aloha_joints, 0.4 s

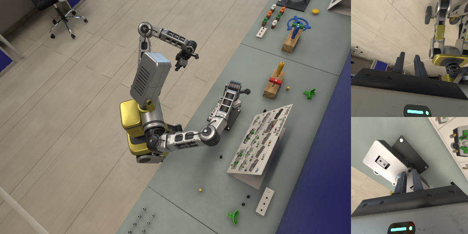R joints 112 18 -101 71 -69 94 38, 513 -82 138, 0 0 -100, 23 -97 0, 16. L joints -20 134 21 114 -43 100 18, 273 319 144, -51 13 -85, -25 -97 0, 26. Torso joints 303. Base. Camera 196 -696 1316, -1 48 -88, 97 -22 -13
[-0.356, 2.339, 0.370, 1.993, -0.754, 1.748, 0.319, 0.23, 1.956, 0.313, -1.757, 1.235, -1.208, 1.634, 0.672, 0.15, 0.303, 0.000, 0.000, 0.000]

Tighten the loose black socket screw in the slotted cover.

[-0.356, 2.339, 0.370, 1.993, -0.754, 1.748, 0.319, 0.23, 1.901, 0.322, -1.666, 1.237, -1.280, 1.682, -0.223, 0.15, 0.303, 0.000, 0.000, 0.000]
